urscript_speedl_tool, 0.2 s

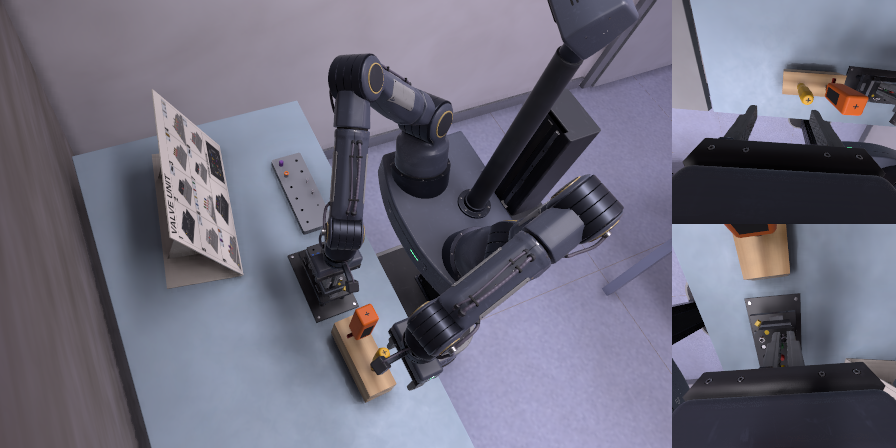R 137 1225 539, -2 100 -5, -91 -4 -41, 8. L 265 1064 299, 0 100 1, -42 -1 91, 76. Base. Camera 1349, 11 86 49, 99 -12 0

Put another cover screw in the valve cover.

speedl(in_tool([0.000, 0.001, 0.010, 0.00, 0.00, 0.00]), a=5) # right
rq_move(255) # right
speedl(in_tool([0.000, 0.000, 0.000, 0.00, 0.00, 0.00]), a=5) # left
rq_move(79) # left
set_base([0.000, 0.000, 0.00])
